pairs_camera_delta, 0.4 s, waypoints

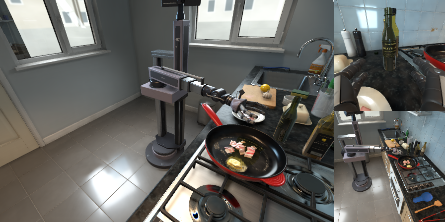R 469 20 781, 63 47 -61, -77 34 -53, 105, tips 18 -61 147, 18 60 147, -18 60 147, -18 -60 147. Camera 510, -3 -86 -51

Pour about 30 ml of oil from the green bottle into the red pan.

done
